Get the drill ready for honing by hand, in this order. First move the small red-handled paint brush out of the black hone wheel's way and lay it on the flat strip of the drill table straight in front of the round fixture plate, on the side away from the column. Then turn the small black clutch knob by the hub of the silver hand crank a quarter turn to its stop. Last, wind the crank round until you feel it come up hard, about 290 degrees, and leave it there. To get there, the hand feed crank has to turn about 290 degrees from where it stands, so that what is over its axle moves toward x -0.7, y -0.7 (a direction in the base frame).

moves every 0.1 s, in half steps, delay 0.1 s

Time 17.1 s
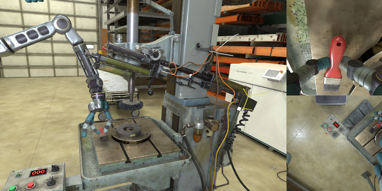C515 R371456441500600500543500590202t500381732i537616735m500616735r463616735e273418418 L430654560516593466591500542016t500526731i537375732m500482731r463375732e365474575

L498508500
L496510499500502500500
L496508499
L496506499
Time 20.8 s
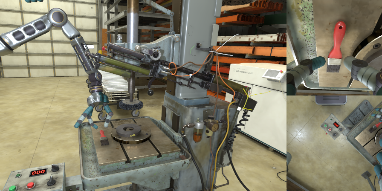C515 R371456441500600500543500590202t500381732i537616735m500616735r463616735e273418418 L429642561516593466591500542042t500537732i537336706m500466735r463336707e361465573

hold
R491496492 L497484493500494500500t500505500m500494500
R488496487 L497472487500488500500t500511500m500489500
R486496481 L496458481500482500500t500515500m500484500
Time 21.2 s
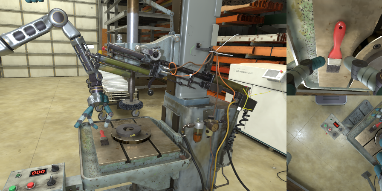C515 R371456440500600500543500590202t500381732i537616735m500616735r463616735e272418417 L429641560516593466590500544047t500539732i537336706m500464735r463336707e360463572

R485498476 L493450474500476500500t500512500
R482498470 L495440464502470500500
R479498465 L495434456502466500500
R477496456 L493432454500462500500
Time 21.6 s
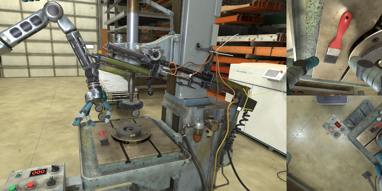C515 R368456435500600500542500591202t500381732i537616735m500616735r463616735e268417414 L429631554523593471579500561074t500552732i537336706m500450735r463336707e353451567

R475496454 L493436454500462498500
R475496454 L499442449501464496500
R475498456 L503448446499466494500
R478498461 L504460452500470492500
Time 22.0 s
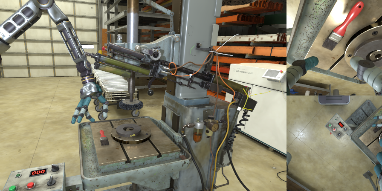C515 R364456425500600500542500591202t500381732i537616735m500616735r463616735e263416410 L429618544533592479558497582075t500553732i537336706m500449735r463336707e344440561

R478496467 L500470459500476492500
R480498469 L500474463500480492500
R480498467 L500474463498480491500e487508544
R481496465 L502472462498478489500
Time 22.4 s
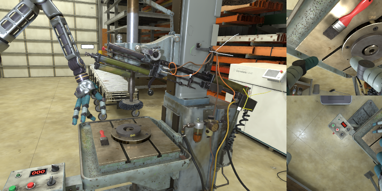C515 R360456417500600500543500591202t500381732i537616735m500616735r463616735e258416407 L430612535543590489538493592075t500553732i537336706m500449735r463336707e339438568

R479496463 L504472454496478489500
R476496458 L505472450497474487500
R475496456 L508470442497470483500
R473496453 L509470437496468481500
